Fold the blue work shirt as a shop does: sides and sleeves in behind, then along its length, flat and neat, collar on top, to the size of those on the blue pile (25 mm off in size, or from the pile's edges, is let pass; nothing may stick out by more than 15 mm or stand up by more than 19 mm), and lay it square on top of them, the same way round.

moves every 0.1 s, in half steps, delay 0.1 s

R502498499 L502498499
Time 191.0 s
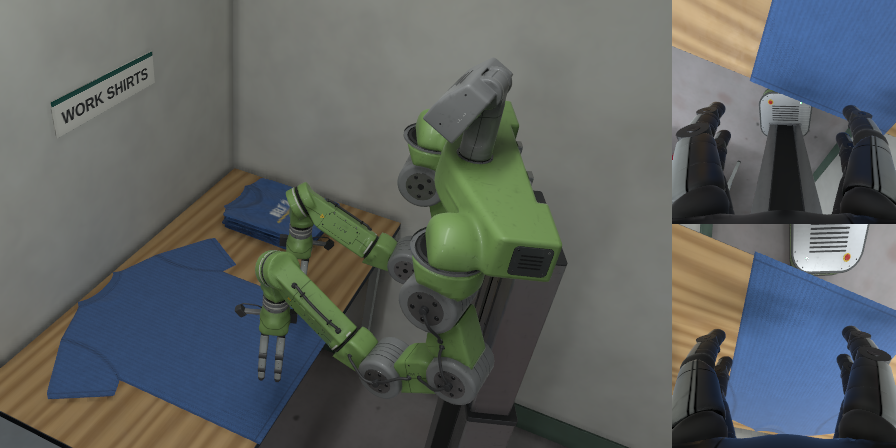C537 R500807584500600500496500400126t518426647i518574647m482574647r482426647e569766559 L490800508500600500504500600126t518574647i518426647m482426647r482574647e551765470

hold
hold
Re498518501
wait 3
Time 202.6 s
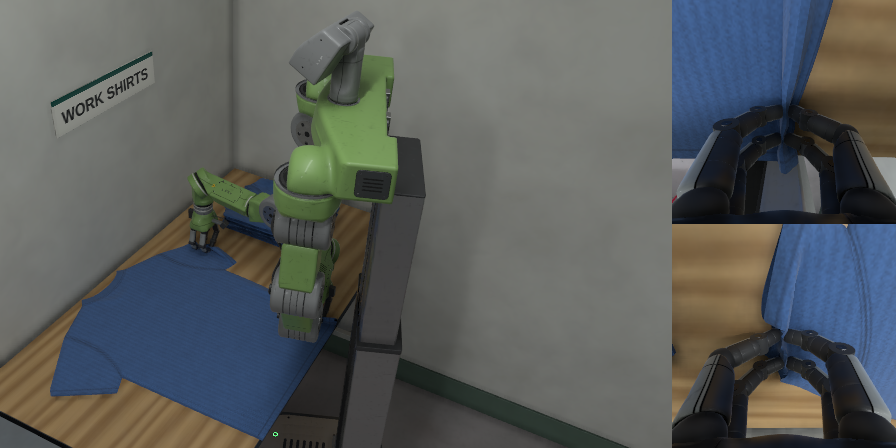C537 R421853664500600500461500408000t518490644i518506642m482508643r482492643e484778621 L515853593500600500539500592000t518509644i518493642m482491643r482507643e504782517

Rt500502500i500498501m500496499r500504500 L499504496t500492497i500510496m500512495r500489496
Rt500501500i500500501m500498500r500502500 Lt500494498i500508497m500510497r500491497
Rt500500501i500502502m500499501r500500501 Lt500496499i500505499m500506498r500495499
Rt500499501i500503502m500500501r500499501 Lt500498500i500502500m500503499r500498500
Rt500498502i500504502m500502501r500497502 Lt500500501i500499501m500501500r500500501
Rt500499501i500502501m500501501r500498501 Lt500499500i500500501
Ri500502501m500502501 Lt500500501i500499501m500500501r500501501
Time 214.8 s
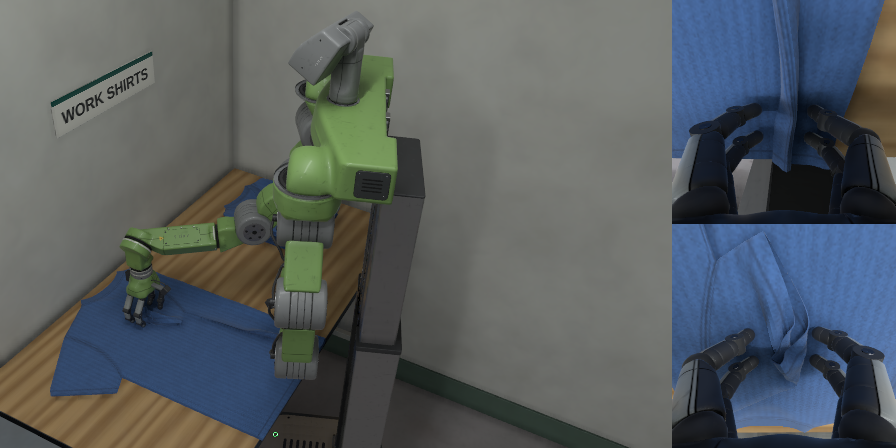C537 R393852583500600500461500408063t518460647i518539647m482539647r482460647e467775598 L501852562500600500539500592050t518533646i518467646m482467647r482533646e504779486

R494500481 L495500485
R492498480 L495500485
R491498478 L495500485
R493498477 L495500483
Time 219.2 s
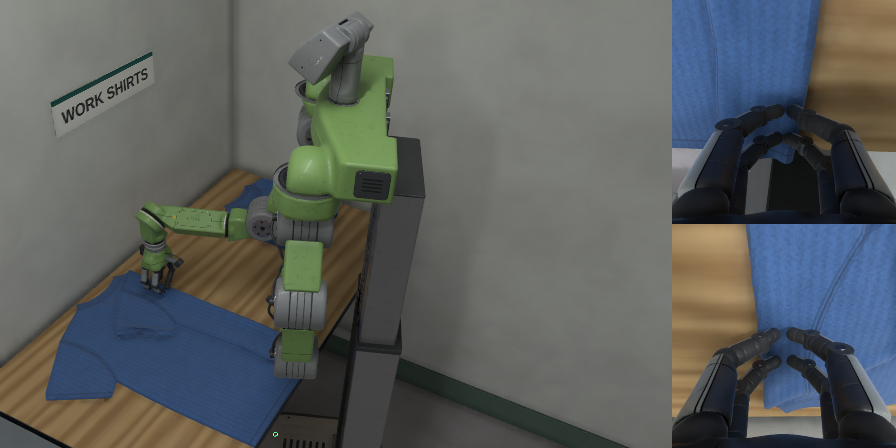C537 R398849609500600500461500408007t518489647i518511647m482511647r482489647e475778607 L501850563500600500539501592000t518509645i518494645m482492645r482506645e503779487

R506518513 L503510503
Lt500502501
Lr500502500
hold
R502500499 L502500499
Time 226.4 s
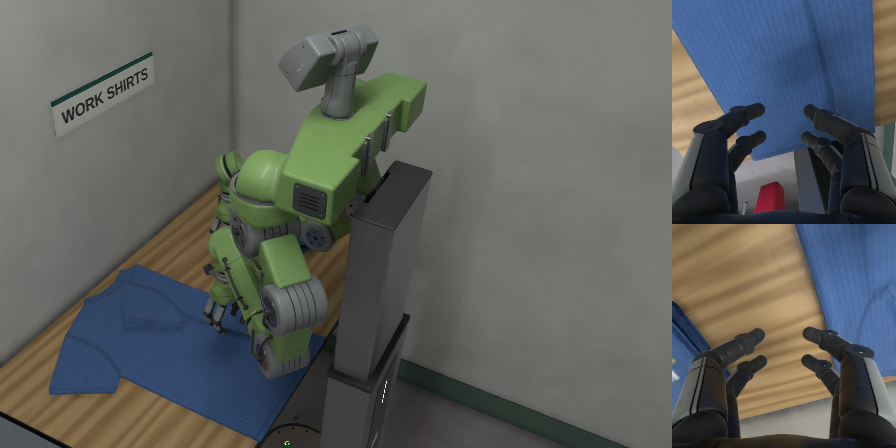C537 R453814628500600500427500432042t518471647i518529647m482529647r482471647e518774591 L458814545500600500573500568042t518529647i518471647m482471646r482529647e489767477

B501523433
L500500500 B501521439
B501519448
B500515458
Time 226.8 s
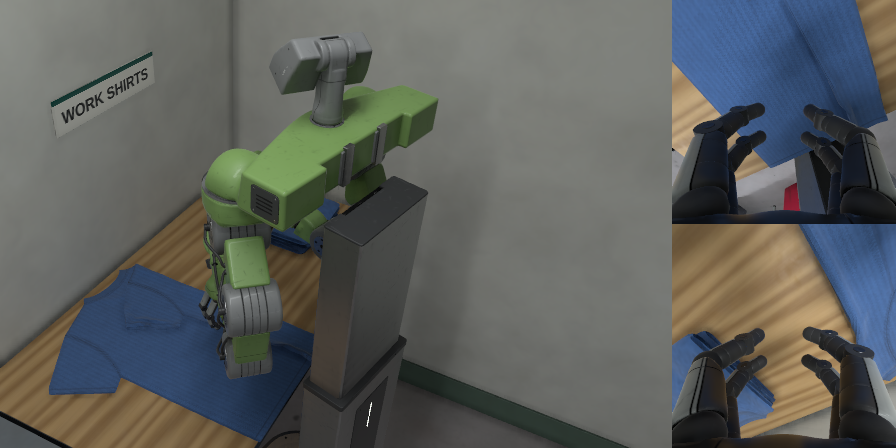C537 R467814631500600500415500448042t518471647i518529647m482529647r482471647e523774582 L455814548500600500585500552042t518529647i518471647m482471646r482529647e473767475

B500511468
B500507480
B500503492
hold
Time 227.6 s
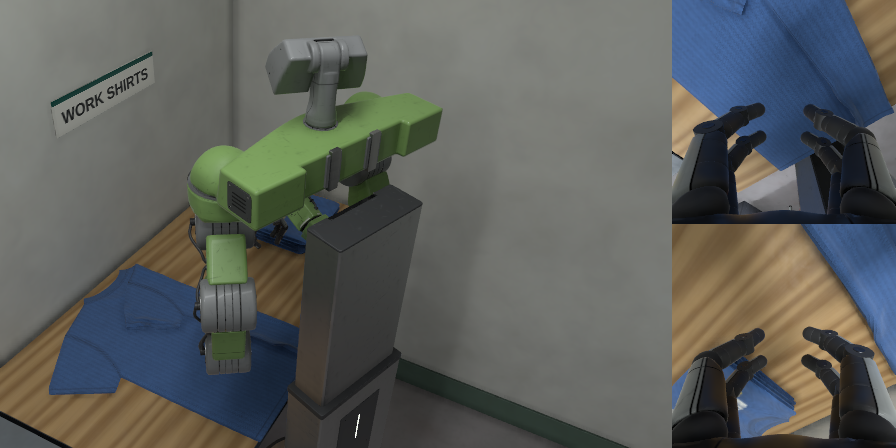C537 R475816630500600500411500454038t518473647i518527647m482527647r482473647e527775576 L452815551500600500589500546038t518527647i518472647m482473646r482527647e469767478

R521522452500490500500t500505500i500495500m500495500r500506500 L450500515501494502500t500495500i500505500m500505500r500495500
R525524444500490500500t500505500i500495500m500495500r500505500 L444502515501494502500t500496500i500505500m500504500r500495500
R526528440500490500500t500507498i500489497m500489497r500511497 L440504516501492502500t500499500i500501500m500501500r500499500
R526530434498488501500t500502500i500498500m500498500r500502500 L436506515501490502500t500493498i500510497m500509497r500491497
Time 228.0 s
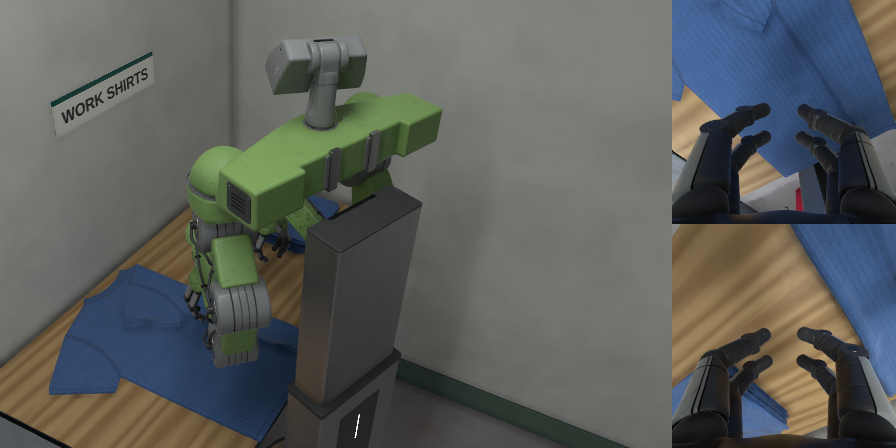C537 R479821619500600501415500448026t518480647i518521647m482521647r482479647e537777568 L440815554501600500587500550027t518521647i518478647m482478646r482521647e470768486

R527532429498486501500i500499500m500499500 L431506513501490502500t500499500i500502500m500502500r500499500
R525532424500484500500m500503501r500497501 L426508510501490502500t500496499i500506499m500505499r500494499
R523532418500484500500 L425508506501490502500t500502501i500497502m500498502r500502502
R522532412498484501500 L423510502501488502500i500498501r500502501
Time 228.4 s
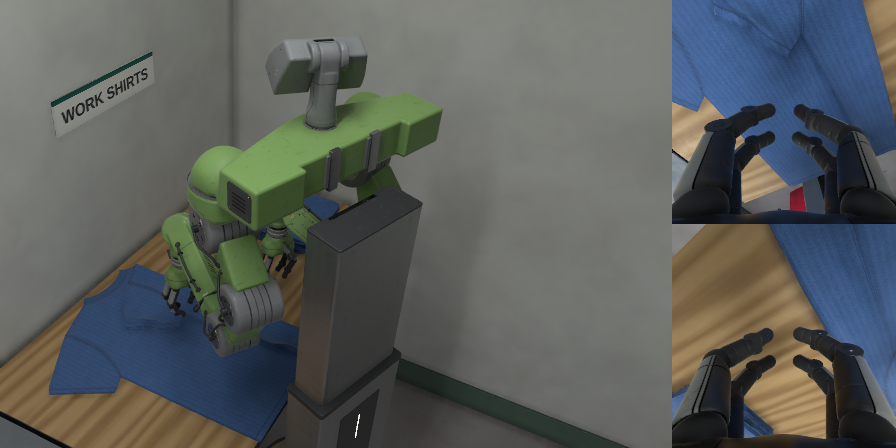C537 R485828602500600501421501438022t518481647i518518646m482519646r482481647e551777561 L425817557501600500583500556019t518518646i518483646m482482645r482517646e467769496

R519530409498482501500i500501500 L423512500501488502500m500498501
R515528406498482501500 L426512497501488502500t500501500
R512526402498482501500 L429512492501488502500
R509524399498482501500 L431514487501486502500
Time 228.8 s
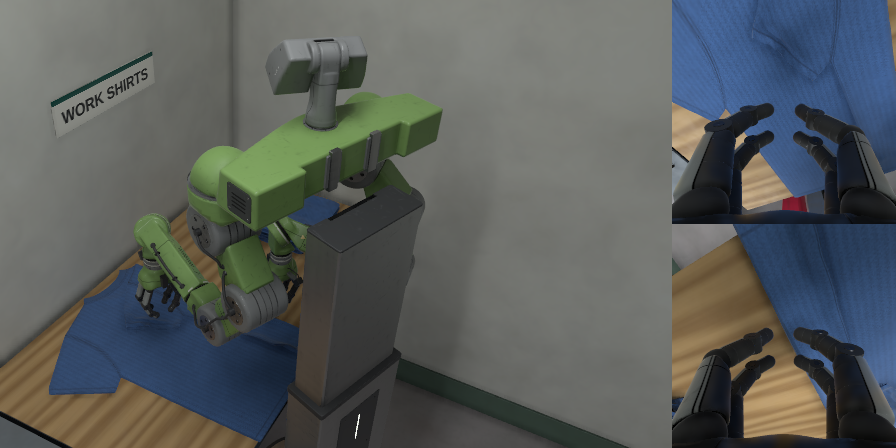C537 R488834582500600501430501428022t518481647i518519646m482519646r482481647e565775568 L408820557501600500577499564023t518519647i518481647m482480647r482520647e460770504

R506522396498484501500 L434516480499486502500
R505520392498484501500 L434518470499484502500
R503520391496484501500 L433518459501482502500
R498518388496484499500 L433518449501482502500
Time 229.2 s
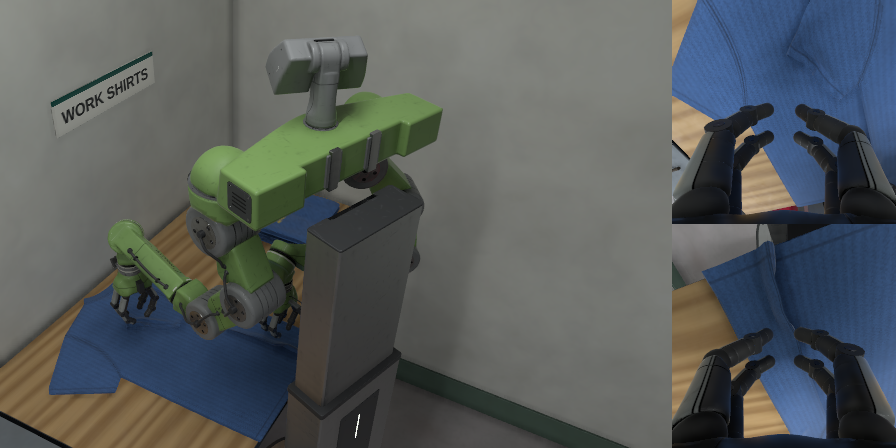C537 R490839559500600501440501420023t518481647i518519646m482519646r482481647e561777586 L393824552500600500569500572023t518520646i518481647m482480647r482520647e454771507

R492516390498484499500 L432520441501484502500
R487514393498484501500 L435522436501484502500
R483510396496486501500 L439522435499484502500
R479508402496488499500 L446522437498484501500
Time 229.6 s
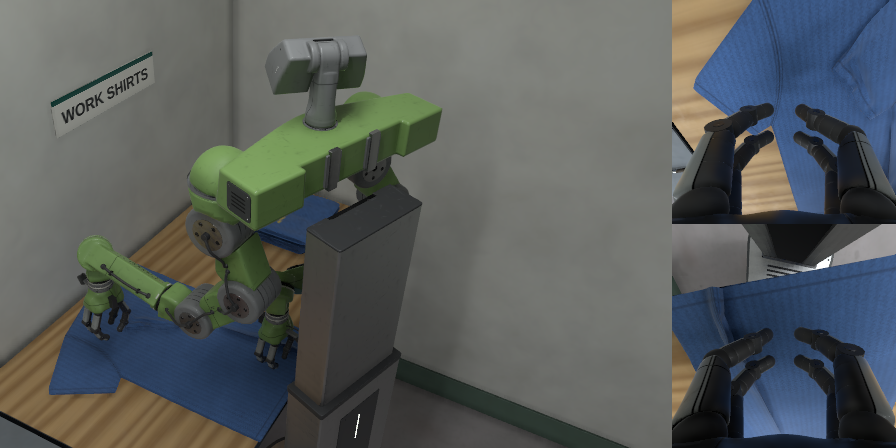C537 R488843536499600501450501413023t518481647i518519646m482519646r482481647e544782585 L377829539500600501559499581023t518520646i518481647m482480647r482520647e447772508

R475508409498488499500 L452524439498486501500
R471508417498492499500 L460524445499486502500
R473506423498494501500 L467524452501486502500
R474504428498494501500 L472528456501488502500
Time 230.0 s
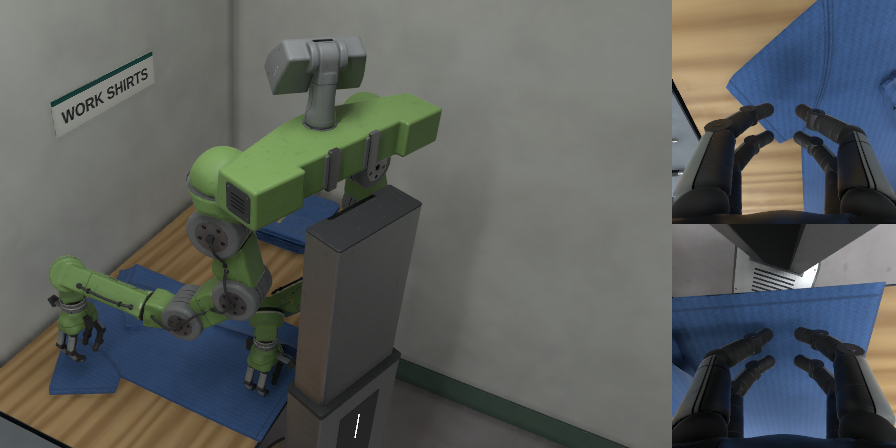C537 R482845517500600501457501410023t518481647i518519646m482519646r482481647e531784573 L367834526501600500549499587023t518520646i518481647m482480647r482520647e441773506

R475502432 L478530461499490502500
R478500440498496501500 L482530468499490502500
R482502447 L485528471501490502500
R485502457498498501500 L488526474500492500500
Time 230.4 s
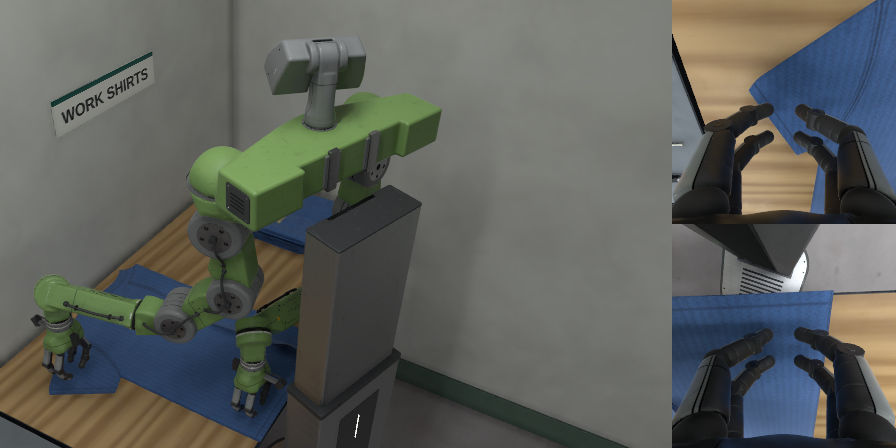C537 R477846502500600501460500408023t518481647i518519646m482519646r482481647e523784562 L361841518500600500542500591023t518520646i518481647m482480647r482520647e437774505

R487500464498498501500 L492520480498494501500
R494498479 L497510489
hold
R502500501
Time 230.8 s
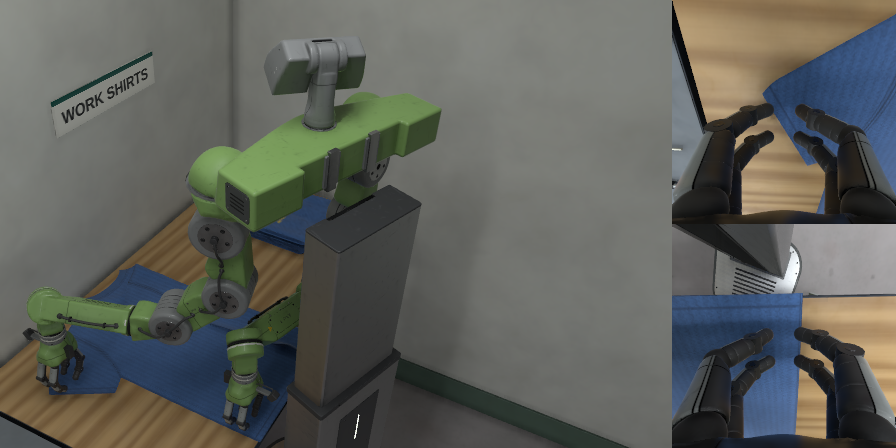C537 R474846496500600500461500408023t518481647i518519646m482519646r482481647e520783558 L359845514501600500539500592023t518520646i518481647m482480647r482520647e435774504

hold
hold
hold
R502502499 L500504500
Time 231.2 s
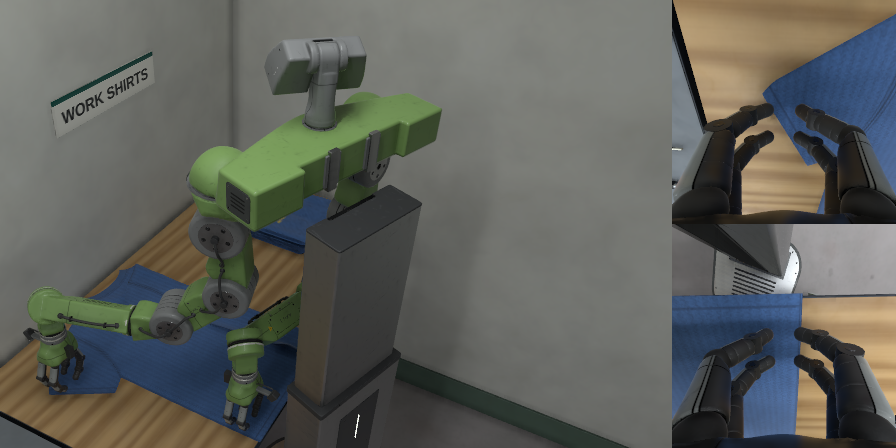C537 R474846496500600500461500408023t518481647i518519646m482519646r482481647e520783558 L359845514500600500539500592023t518520646i518481647m482480647r482520647e436774504

R502508499 L498508501
R502512499500498500500 L499512502
R502512499 L499514502501500502500
R502512501 L498516501
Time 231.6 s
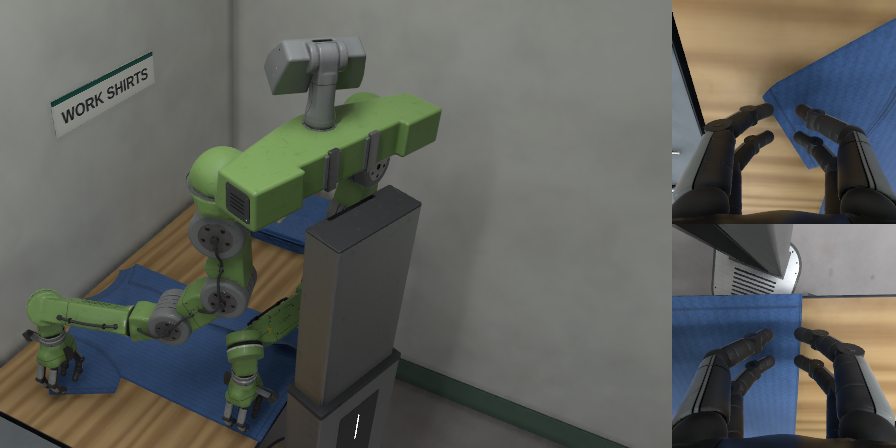C537 R474849496500600500461500408023t518481647i518519646m482519646r482481647e520783558 L359848514500600500539500592023t518520646i518481647m482480647r482520647e435774505

R502514501 L496516501
R502512499 L496512501
R502508499 L501510502
L501504502
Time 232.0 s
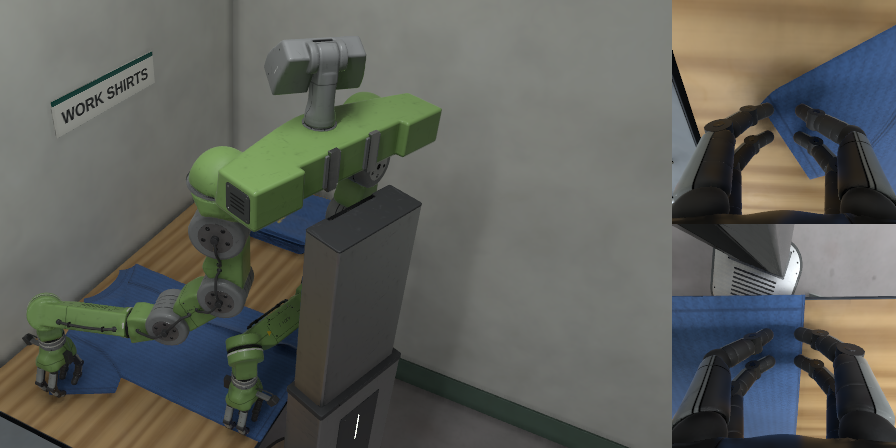C537 R474851496500600500462500408023t518481647i518519646m482519646r482481647e520783558 L358851514500600500539500592023t518520646i518481647m482480647r482520647e433775505

hold
L502498499
R502500499
hold
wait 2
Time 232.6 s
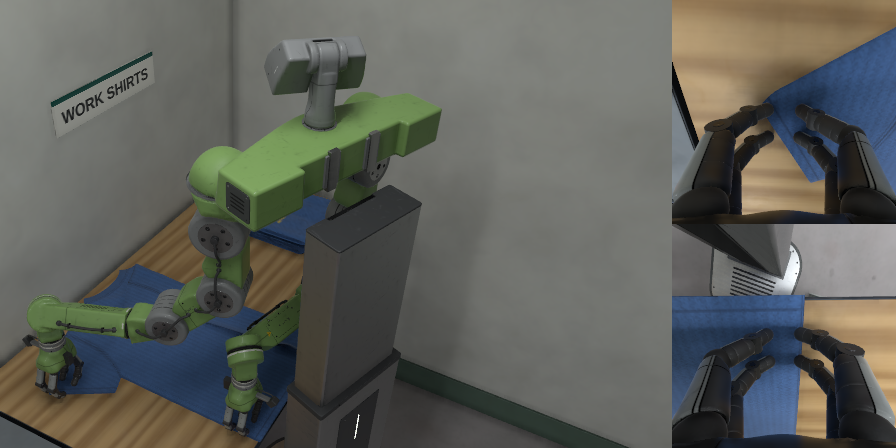C537 R474852496500600500461500408023t518481647i518519646m482519646r482481647e520783558 L357852514500600500539500592023t518520646i518481647m482480647r482520647e433775505

L502496501
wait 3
L502500499
R502502501 L502504499
R502506501 L502504499
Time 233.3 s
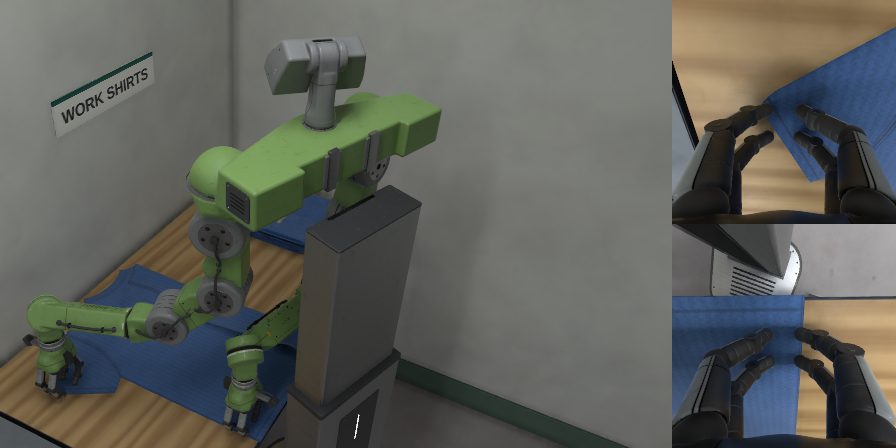C537 R474852496500600500461500408023t518481647i518519646m482519646r482481647e520783558 L357852515500600500539500592023t518520646i518481647m482480647r482520647e433775505

R502506499 L502504501
R502506499 L502506501
L502506499
L504508499i500499500
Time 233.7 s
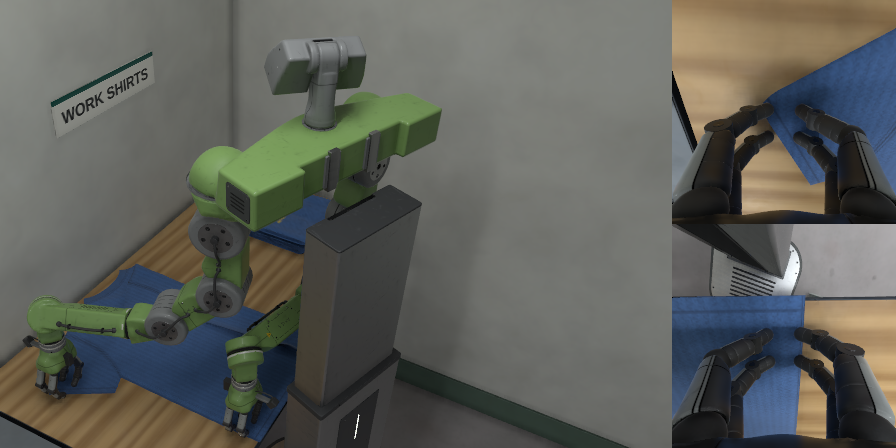C537 R474853496500600500461500408022t518481646i518519646m482519646r482481646e520783558 L357853515499600500539500592023t518519646i518481647m482480647r482519646e433775505

hold
L502506499
R502506501t500499500
Lt500501501
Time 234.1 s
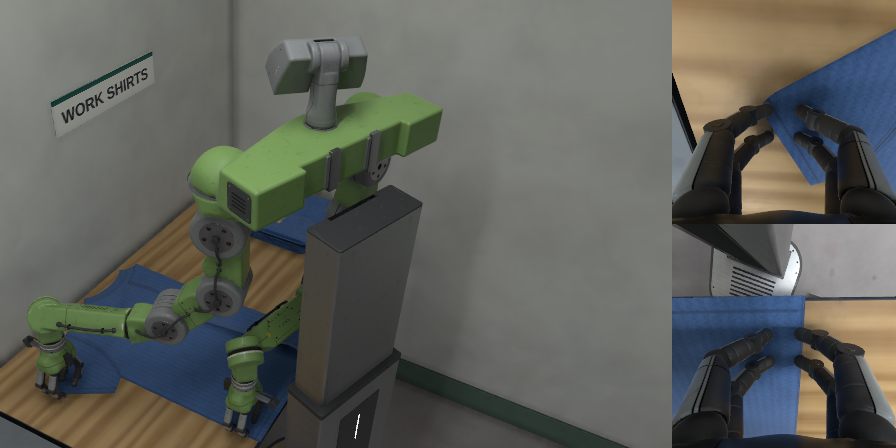C537 R474853496500600500461500408023t518481646i518519646m482519646r482481646e520783557 L357853515499600500539500592023t518520647i518481646m482480647r482520646e432775505

R502504501
Rr500499501 L504504499r500501501
Ri500500501 Li500498500
Rt501500501
Li500498501
Lr500501501
hold
Ri500501500r500500501
R504506505t500505500i500495500m500496500r500504500 L506506505t500495500i500504500m500505500r500496500
R508506514i500494500r500505500 L510506512t500494500i500505500r500495500
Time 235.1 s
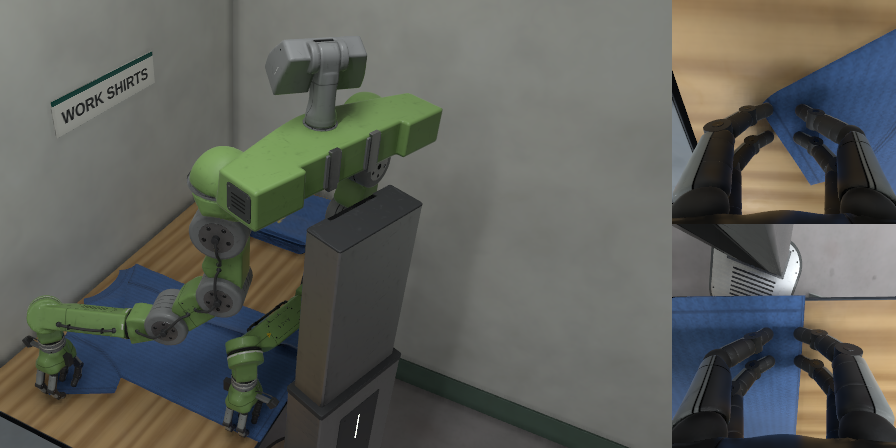C537 R474853496500600500461500408021t519482647i518518647m482519646r482482647e520783558 L357853515499600500539500592022t518519647i518480647m482481647r482519646e433775505

R510504518t500506500m500496500r500505500 L511506516t500494500m500505500r500495500
R506504513t500505500i500494500m500496500r500504500 Lt500495500i500505500m500505500r500496501
R504506507t500504500i500494499m500496500r500504500 L506504507t500496500i500505500m500505500r500497501
Rt500504500m500496500r500504500 Lt500496500m500505500r500497501
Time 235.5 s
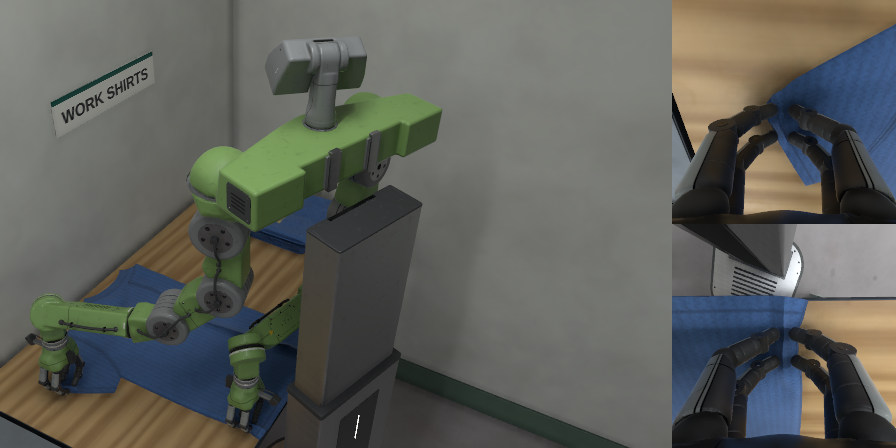C537 R475853498500600500462500408006t519490646i518512647m482514646r482488646e521784560 L358853517499600500539500592008t518510646i518486646m482487647r482511646e433775505

Rt500504500i500495500m500495500r500504501 L504506501t500496500i500505500m500505500r500496501
Rt500504500i500495500m500495500r500504500 Lt500496500i500505500m500506499r500496500
Rt500505500m500495500r500504500 Lt500496500r500496500
Rt500503500i500498499m500495500r500505500 Lt500495500i500505500m500506500r500495500
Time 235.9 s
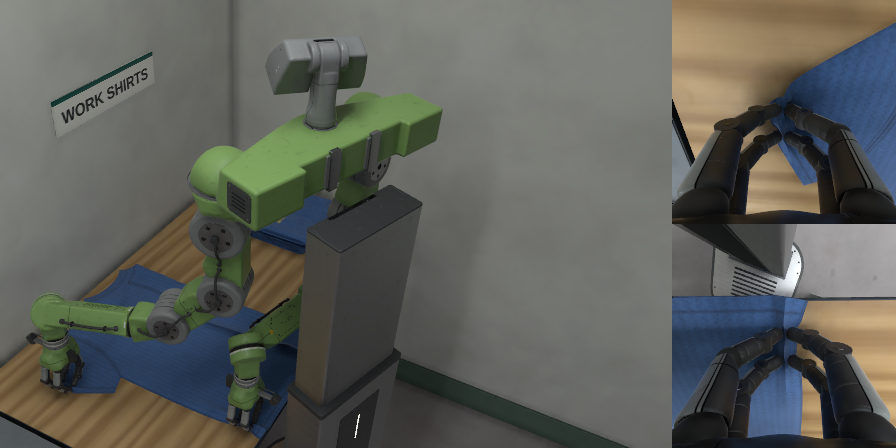C537 R475852498500600499461499408003t519492647i518510648m482510647r482492647e521784560 L358853517499600500539500592002t518507647i518490647m482491647r482508647e433775506

Rt500501499m500494500 Lt500499500i500506500
Rm500493499r500505500 Li500504499m500506499r500495500
Rm500497499r500504499 Lt500497499m500507498r500498499
Rt500512495i500483493m500483492r500516492 Lt500486493i500518491m500519490r500483491
Rt500523488i500469482m500468480r500531480 Lt500475486i500532480m500534478r500468480
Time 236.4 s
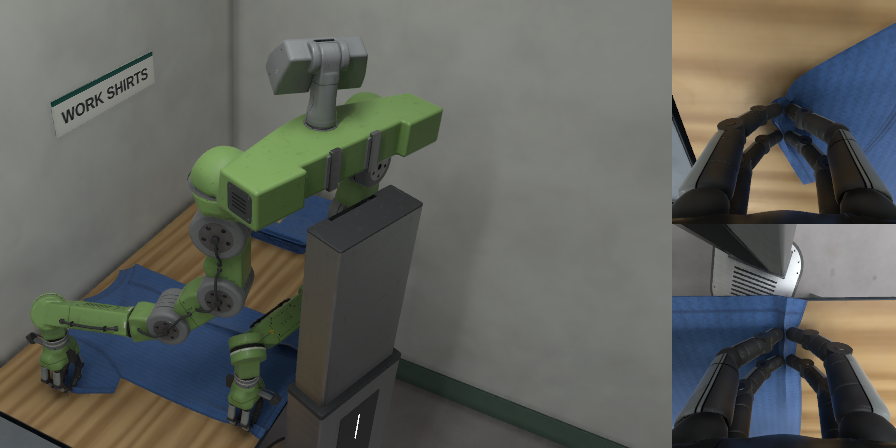C537 R475852498499600500462499408000t519493647i518509647m482509647r482493647e521784560 L358852517499600500539500592000t518507647i518491647m482492648r482508647e433775506

Rt500531480i500458469m500457467r500542467 Lt500467478i500543467m500544465r500457467
Rr500541468 Li500543468m500543466
Rm500458468 Lt500468479r500458468
Ri500459470 Li500542469
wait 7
R501502504 L504500501
R501496504 L506494500499500498500
R503490503502502499500 L504490501
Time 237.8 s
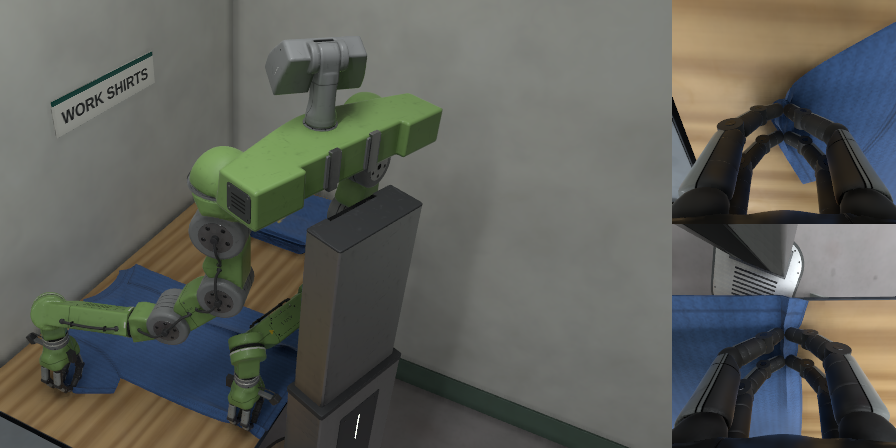C537 R475852498500600500462500408000t519493646i518509646m482508647r482494646e521784560 L359852517500600500539500592000t518506647i518491647m482493647r482507646e434775505

R503488503 L505486503
R502492501
hold
hold
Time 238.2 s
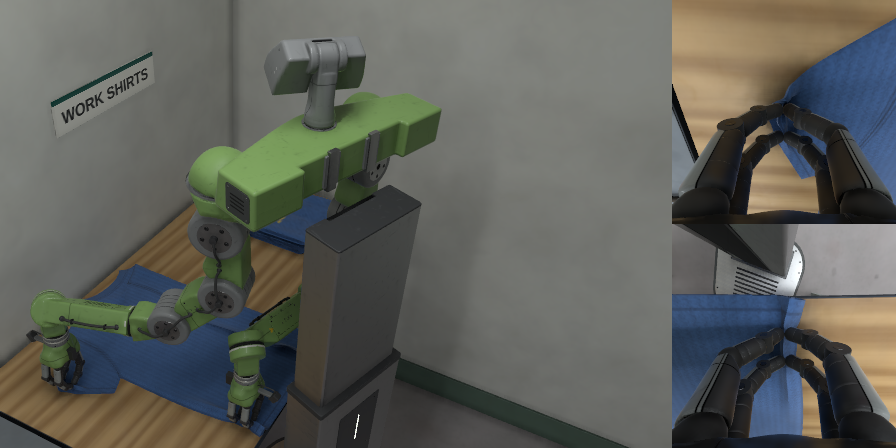C537 R475850499500600500461500408000t519493646i518509646m482508647r482494646e521784560 L359851517500600500539500592000t519506647i518492646m482493647r482507646e434775506

hold
hold
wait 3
R503500503m500458469r500540469 L502496501t500469479m500542467r500459469
R506498505t500521487i500469480m500468479r500530480 L503494503t500479486i500532479m500532478r500469479
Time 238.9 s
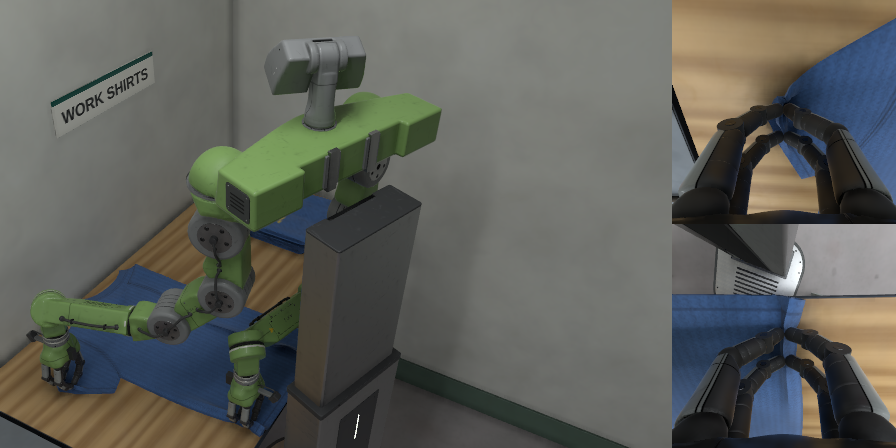C537 R475850499500600501461501408000t519493646i518509646m482508647r482494646e522784560 L359850517500600500539500592000t519506647i518492646m482493647r482507646e434775506

R506496505t500499497i500494495m500494494r500504495 L503492503502500499500t500501496i500506494m500506493r500495494
R506496505t500482500i500515500m500516499r500482500 L503494503t500519500i500484500m500483499r500517500
R503496503498498501500t500479501i500520501m500520500r500478501 Lt500522501i500479501m500478500r500521501
R502498501t500479502i500523502m500523502r500475502 Lt500521501i500477502m500475501r500525502
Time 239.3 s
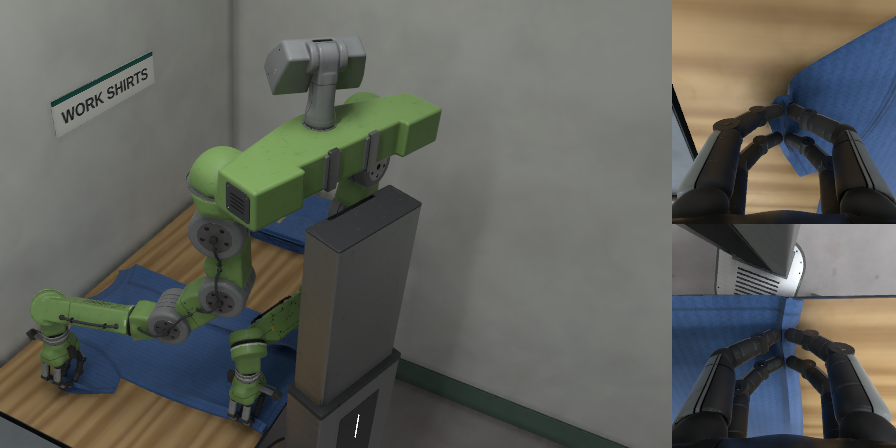C537 R476850500500600500461500408022t519480646i518517646m482518645r482483646e522784561 L359850518501600501539499592022t519520646i518483645m482483646r482517646e434775506

R502500501500500500500t500492501i500512501m500512501r500488501 Lt500508500i500489501m500488501r500512501
Ri500504500m500503500r500496500 Lm500497500r500503500
Ri500499500r500501500
Ri500499500 Lt500499500i500501500
hold
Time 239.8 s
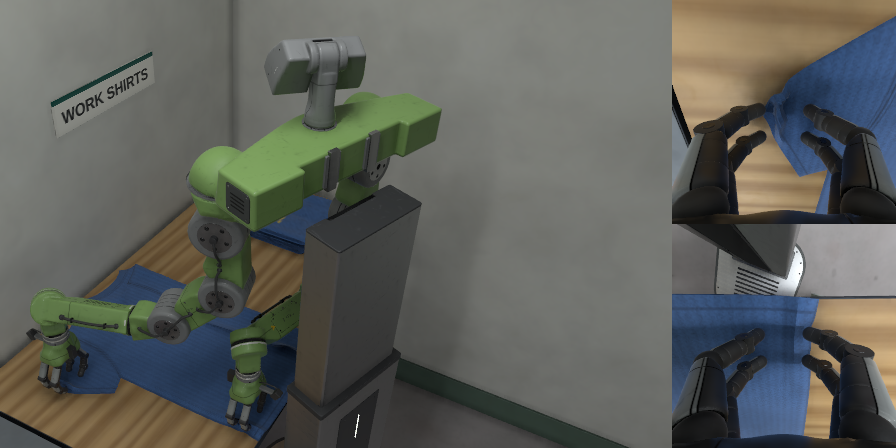C537 R476850500500600500461500408041t519472647i518528647m482528646r482471647e522784561 L359850518501600501539499592041t519529646i518472646m482472646r482528646e434775506

R502504499r500501500 L502502501
R502508499 L502506501498500501500
R502508499 L502508501
R502508499500502500500 L502508501
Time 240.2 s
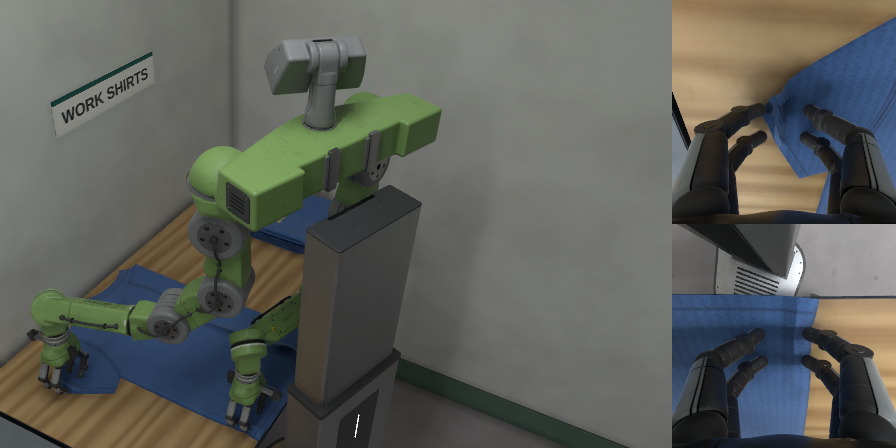C537 R476851500500600500461500408041t519472647i518528647m482528646r482472647e522784561 L359851518501600500539500592040t519528646i518472646m482472646r482528646e434775506

R502506501 L502506501
hold
L502498499
hold
hold
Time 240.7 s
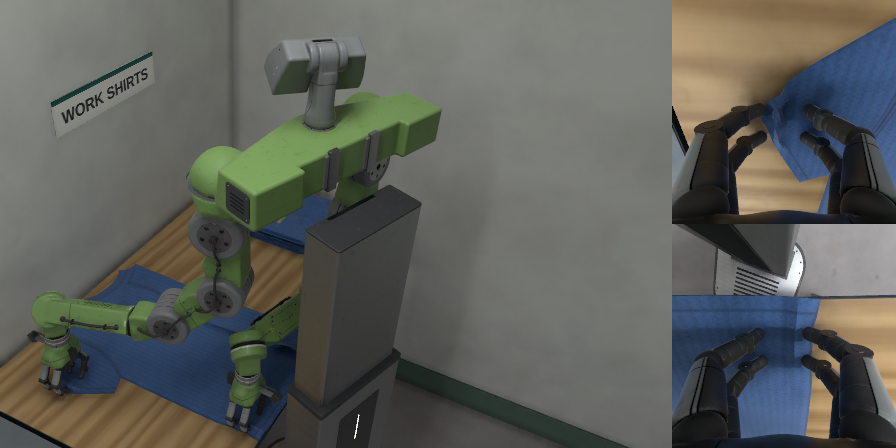C537 R476852500500600500461500408041t519472647i518528647m482528646r482472647e522784561 L359852518500600500539500592040t519528646i518472646m482472646r482528646e434775506

R502502499 L502500499
R502504499 L502502499
R502504499 L502504501
R504504501 L502504501
R504504501t500501499 L502504499
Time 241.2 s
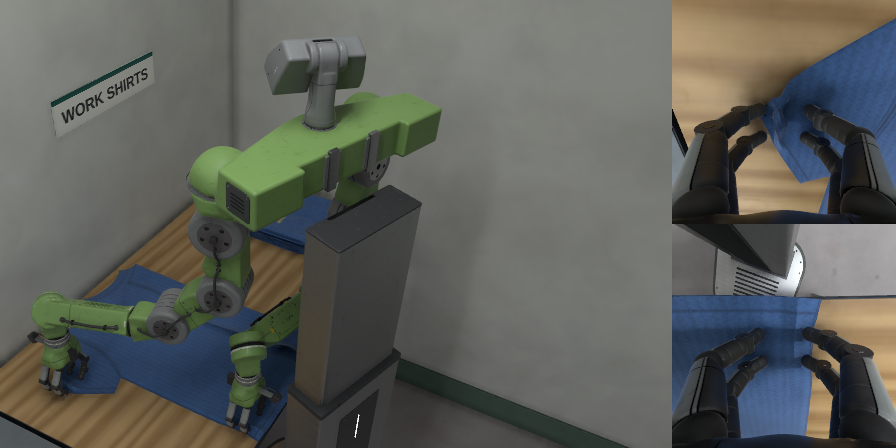C537 R476852500500600500461500408041t519472647i518528647m482528646r482472647e522784561 L359853518500600500539500592040t519528646i518472646m482472646r482528646e434775506

L502504499
hold
R502504501
L502504499
Rt499500500
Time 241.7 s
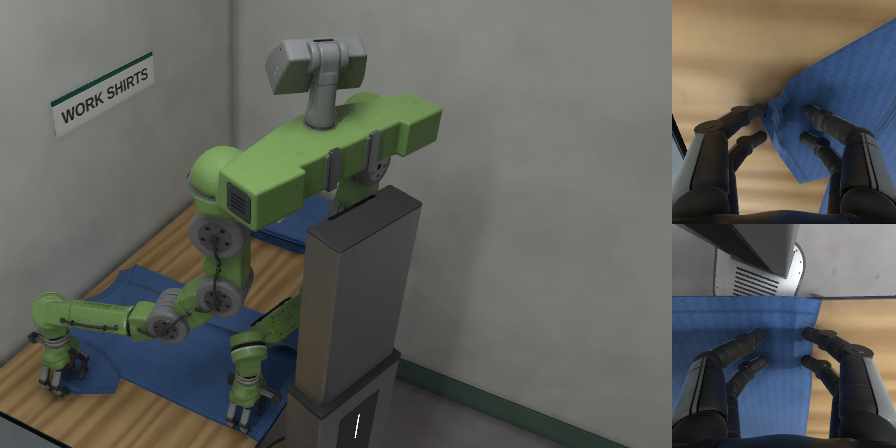C537 R476853500500600500461500408040t518472646i518528647m482528647r482472646e522784561 L359853518501600500539499592040t519528647i518472646m482472646r482528646e433775506

Lr500501501
Rm500499501 Lt500500501
hold
Rt500500501
R502506501i500499500m500498500r500501500 Lt500499500r500500501
R504506507t501505500i500495500m500494500r500505500 L506504505t500494500i500505500m500505500r500495500
R506506513 L507506510
R506506513t500506500i500495500r500505500 L507506510t500495500r500495500
Rt500503499i500496499m500496499r500503499 Lr500499500
